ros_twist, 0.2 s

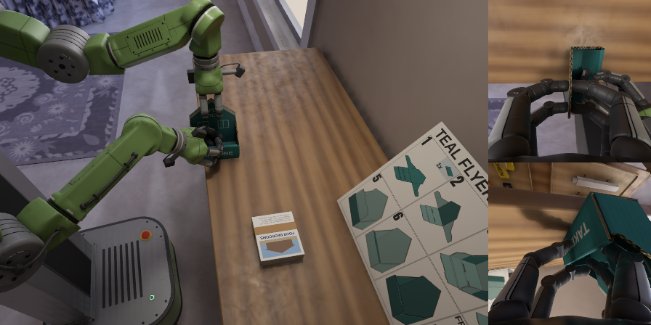R 467 38 784, 69 23 -68, -17 97 16, 26, tips 17 -2 144, 18 40 147, -18 36 147, -18 23 127. L 467 114 863, 1 -1 -100, -15 -99 0, 0, tips 19 7 129, 18 -7 128, -18 -8 128, -18 8 127. Base. Camera 369 -501 1406, 19 60 -78, 96 -28 1

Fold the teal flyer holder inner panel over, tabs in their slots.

right_twist: {linear: {x: -0.008, y: 0.018, z: 0.022}, angular: {x: -0.05, y: 0.00, z: -0.05}}
right_gripper: {position: 0.015}
right_thumb: {thumb_x: 0.000, thumb_y: 0.000, thumb_z: 0.000}
right_index: {index_x: 0.000, index_y: 0.000, index_z: 0.000}
right_middle: {middle_x: 0.000, middle_y: -0.014, middle_z: 0.000}
right_ring: {ring_x: 0.000, ring_y: -0.005, ring_z: 0.003}
left_twist: {linear: {x: -0.003, y: -0.009, z: 0.000}, angular: {x: 0.03, y: -0.01, z: -0.01}}
left_gripper: {position: 0.000}
left_thumb: {thumb_x: 0.000, thumb_y: 0.000, thumb_z: 0.000}
left_index: {index_x: 0.000, index_y: 0.000, index_z: 0.000}
left_middle: {middle_x: 0.000, middle_y: 0.000, middle_z: 0.000}
left_ring: {ring_x: 0.000, ring_y: 0.000, ring_z: 0.000}
cmd_vel: {linear: {x: 0.000, y: 0.000}, angular: {z: 0.00}}
